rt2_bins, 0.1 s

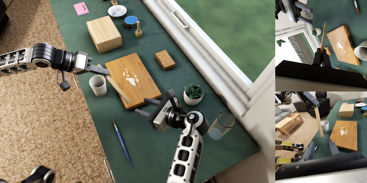R 480 -340 191, 23 87 -44, 97 -26 0, 44. L 532 -174 256, 41 -70 -59, 19 69 -70, 6. Camera 154 -461 829, 50 21 -84, 35 -94 -3

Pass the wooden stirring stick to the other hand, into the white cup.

0 128 128 128 128 128 128 153 132 136 130 136 125 128 255
